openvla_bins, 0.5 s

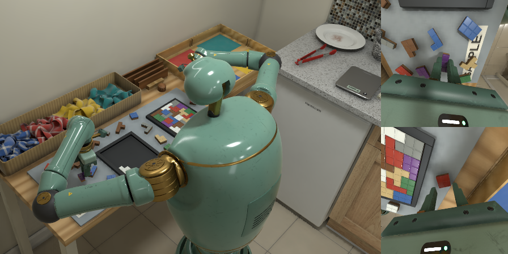R 28 -139 1912, -9 74 67, 8 -66 74, 39. L -375 158 1494, -9 74 66, 57 59 -58, 15. Base. Camera 1215, 9 -74 -67

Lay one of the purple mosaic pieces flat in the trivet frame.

128 128 128 128 128 128 90 142 119 139 135 76 80 27 128 128 128
